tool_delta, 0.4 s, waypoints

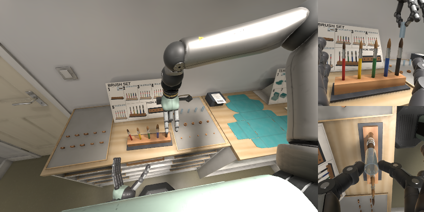R 46 434 320, 0 100 -1, 15 -1 -99, 18, tips 0 -18 145, 23 79 144, 0 18 146, -23 83 144. L -124 537 122, 19 -31 93, 98 0 -20, 126, tips 0 76 145, 23 -74 147, 0 -74 147, -23 -74 147. Base. Head -8 48. Camera 701, 0 74 67, 100 0 0

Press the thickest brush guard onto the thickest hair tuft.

R500500510500500500486t500507497i500500500m500489496r500505497 Lt500500500i500499500m500500500r500500500 B500500500
